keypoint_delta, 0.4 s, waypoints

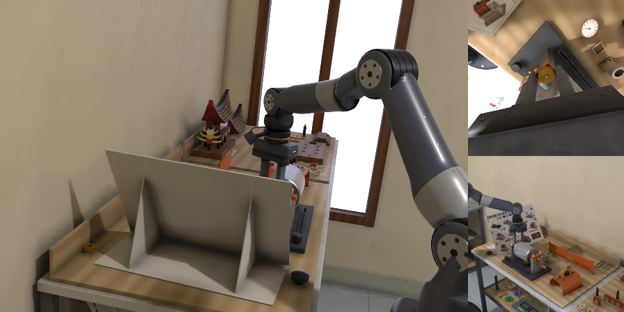R 141 471 1348, 0 100 0, -78 1 62, 35. Base. Camera 634, 3 28 96, 100 -9 0

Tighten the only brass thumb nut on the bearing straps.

R500500500500500533502500467 B500500500
